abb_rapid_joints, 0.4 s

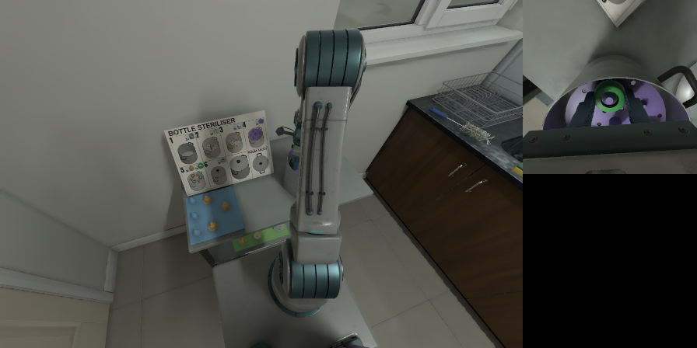R joints 18 32 -8 115 8 34 -86, 476 -189 140, 0 0 -100, 82 -57 0, 43. Torso joints 557. Base. Head -18 52. Camera -6 127 781, 58 -19 -79, -31 -95 0
MoveAbsJ [18.1,31.6,-7.8,114.7,7.5,34.3,-86.5], vmax, fine, tool0;
g_MoveTo 42.6;
Set_torso [556.9];
Set_base [0.0,0.0,0.0];
Set_head [-18.1,52.4];

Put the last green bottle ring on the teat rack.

MoveAbsJ [18.3,31.6,-7.8,114.6,7.5,34.3,-86.6], vmax, fine, tool0;
g_MoveTo 57.6;
Set_head [-18.2,52.4];
